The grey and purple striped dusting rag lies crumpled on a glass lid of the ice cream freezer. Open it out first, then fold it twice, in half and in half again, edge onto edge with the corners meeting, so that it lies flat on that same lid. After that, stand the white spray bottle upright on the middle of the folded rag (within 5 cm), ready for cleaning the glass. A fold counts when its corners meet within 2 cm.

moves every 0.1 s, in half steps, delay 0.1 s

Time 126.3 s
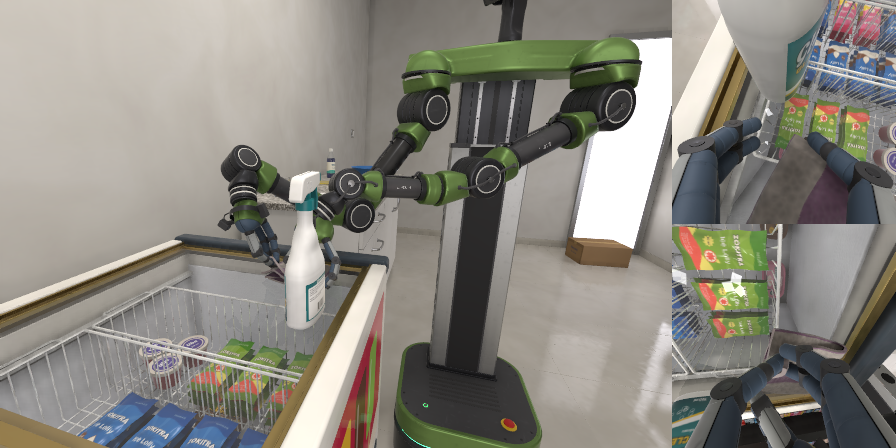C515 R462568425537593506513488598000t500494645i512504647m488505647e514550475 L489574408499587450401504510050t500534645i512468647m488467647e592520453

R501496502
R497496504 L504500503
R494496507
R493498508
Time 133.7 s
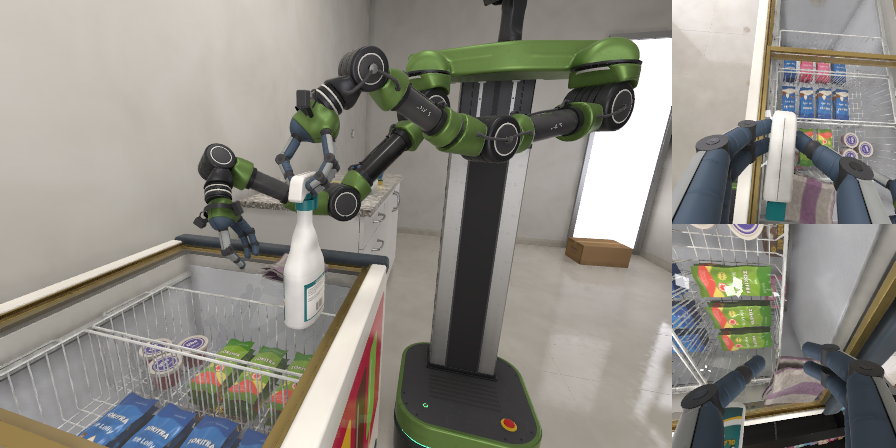C515 R447567427537593506513488598040t500471646i512528647m488528646e504541474 L487517382485587453405500531018t500516644i512482646m488481646e588497435

L504462505
L503430507
L497410526499502503500
L491416551501504502500
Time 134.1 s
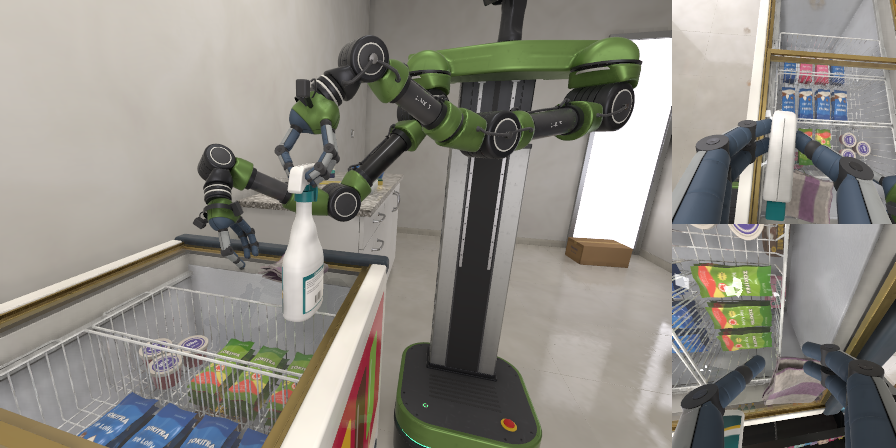C515 R447567427537593506513488598040t500471646i512528647m488528646e504541474 L487509383484587453405500531018t500516644i512482646m488481647e587492435

L485444576500506500500
L479466592500508500500
L475488598500508500500
L475494598500510500500
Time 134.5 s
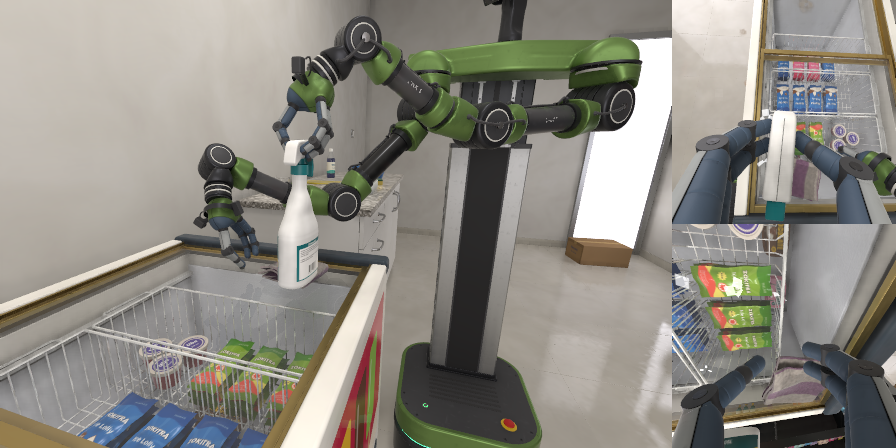C515 R447567427537593506513488598040t500471646i512528647m488528646e504541474 L483503397482587453407500536018t500516644i512482646m488481646e585490442

L474494596500508500500
L477492597501508502500
L475492598501508502500t500472485i500527488m500528487
L477494597501510502500
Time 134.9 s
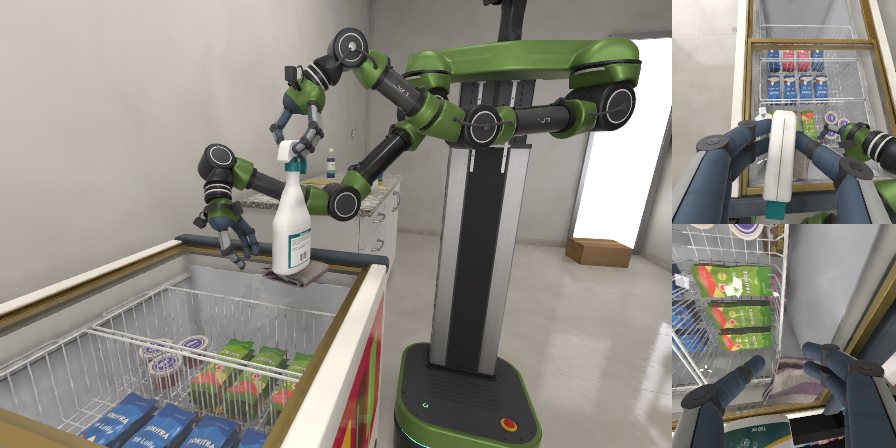C515 R447567427537593506513488598040t500471646i512528647m488528646e504541474 L478503413480587454408500540018t500516644i512482646m488481647e582490450

L478504590500510500500
L482512579500508500500
L490510553
hold
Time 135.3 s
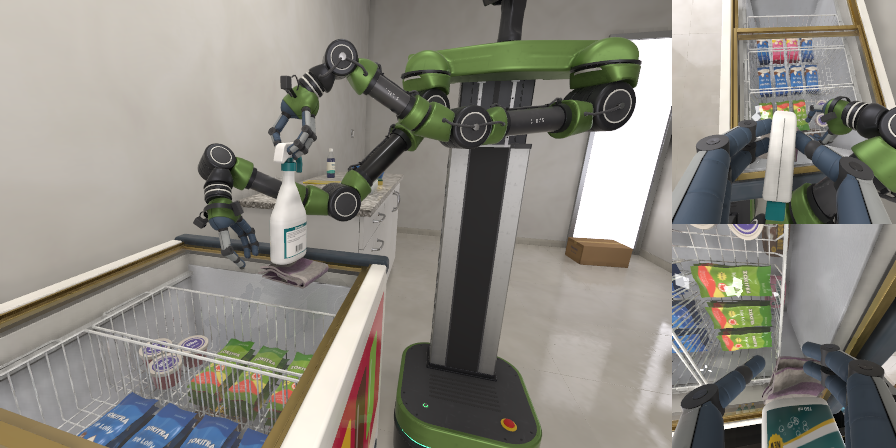C515 R447567427537593506513488598040t500471646i512528647m488528646e504541474 L473505427478587455410500544018t500516644i512482646m488482647e581490456

hold
L505494502
hold
hold
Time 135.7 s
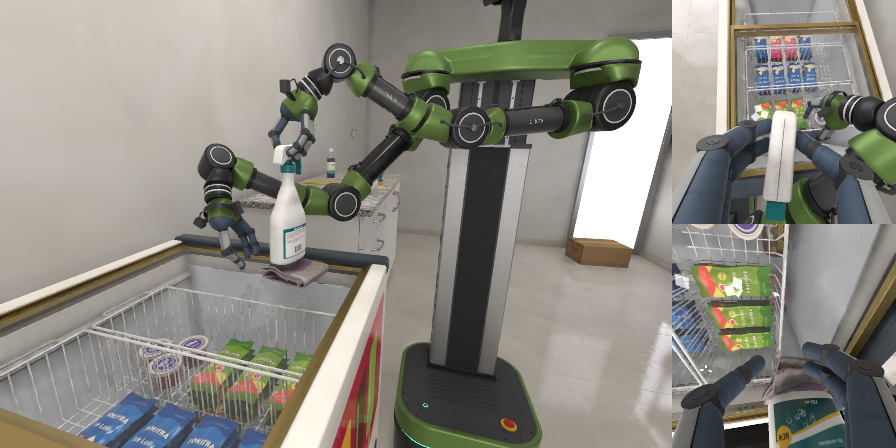C515 R447567427537593506513488598040t500471646i512528647m488528646e504541474 L473505428478587456410500545018t500516644i512482646m488482647e581490457

L503504501
L503514496
L503522496
L504520498
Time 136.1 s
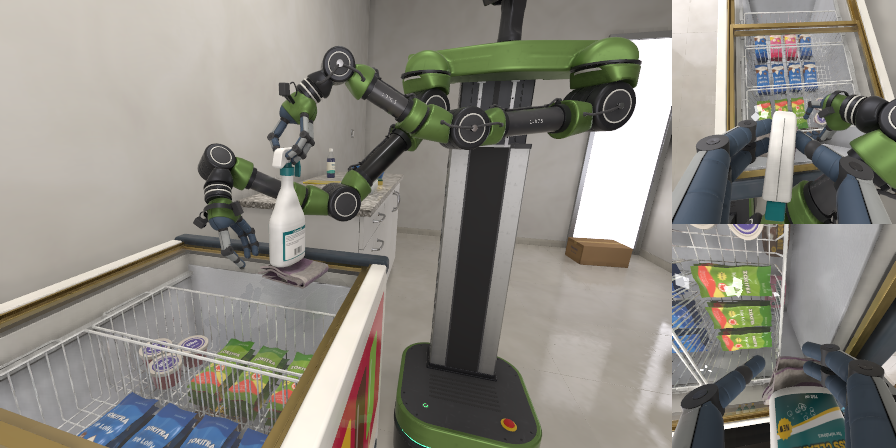C515 R447567427537593506513488598040t500471646i512528647m488528646e504541474 L473508427478587456410500545018t500516644i512482646m488482647e581491457

L504518503
L504514505
L504508505
L504504505
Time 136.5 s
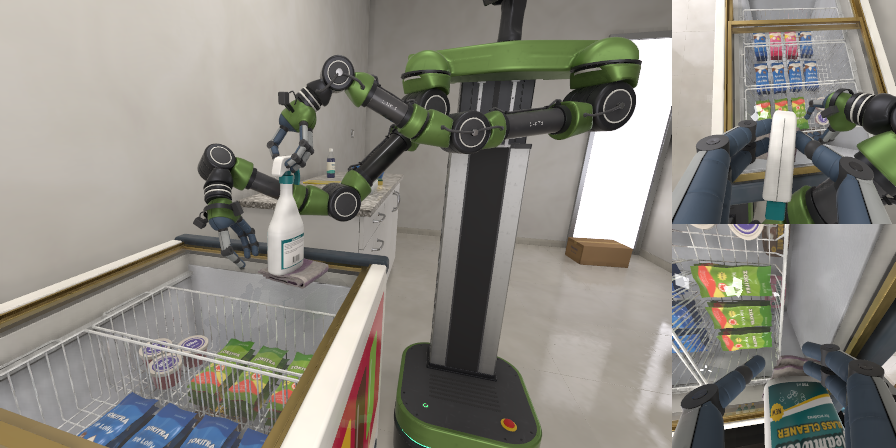C515 R447567427537593506513488598040t500471646i512528647m488528646e504541474 L472512427478587456410500545018t500516644i512482646m488482647e582493457

hold
hold
hold
L505500502t500479490i500521491m500522490
Lt500493498i500507498m500508498
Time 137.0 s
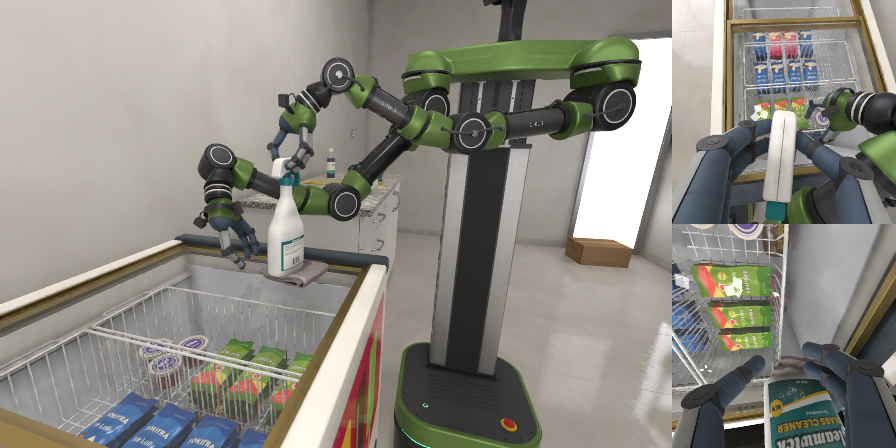C515 R447567427537593506513488598040t500471646i512528647m488528646e504541474 L472512427478587455411500545018t500516644i512482646m488481647e582494457

L505498502t500501500i500499500m500499500
L505494502t500502500i500498500m500498500
L506484504t500502500i500497500m500497500
L508472507t500503500i500496500m500496500
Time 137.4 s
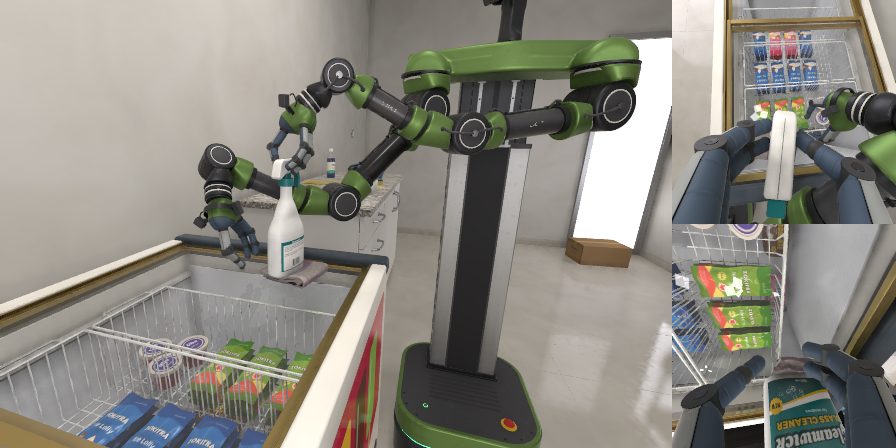C515 R447567427537593506513488598040t500471646i512528647m488528646e504541474 L472512427477587456411500545023t500519645i512479647m488479647e582493457

L510454513t500513500i500488500m500489500
L517438512t500521501i500481500m500481500
L531432486t500527501i500475500m500475500
L548436451t500522500i500479499m500479499
